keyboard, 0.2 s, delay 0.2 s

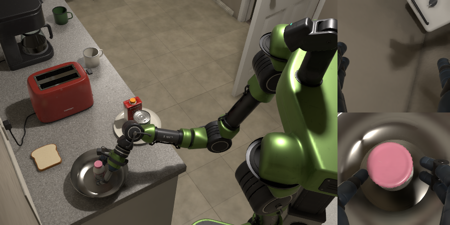R -201 1254 771, -57 82 -1, -2 0 100, 74, tips 0 -46 145, 12 45 147, -12 45 146. L 46 1306 307, -40 88 -26, 90 33 -28, 126, tips 0 75 145, 12 -74 147, -12 -74 147. Camera 2216, 4 75 66, 100 -6 0

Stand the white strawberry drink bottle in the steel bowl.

R> d10 r15 s1 z6 thumb 0 -2 0 index 0 1 0 middle 0 2 0
